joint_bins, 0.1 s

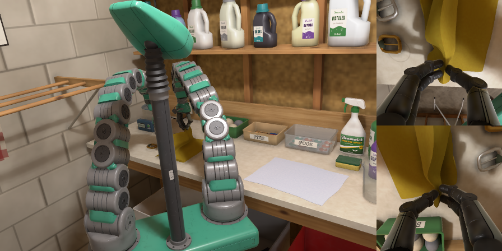R joints 16 14 -8 13 12 29 -40, 699 -265 95, 0 0 -100, 83 56 0, 0, tips 0 -10 146, 12 8 147, -12 6 147. L joints -35 11 4 18 -4 23 65, 592 -117 92, 8 -11 -99, -83 -56 0, 2, tips 0 19 145, 12 0 144, -12 0 145. Camera -921 160 701, 91 -25 -34, -30 -95 -10

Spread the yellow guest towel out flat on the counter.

128 128 128 128 128 128 128 0 128 128 128 128 128 128 128 128 128 128 128 128 128 128 128 128 0 128 128 128 128 128 128 128 128 128
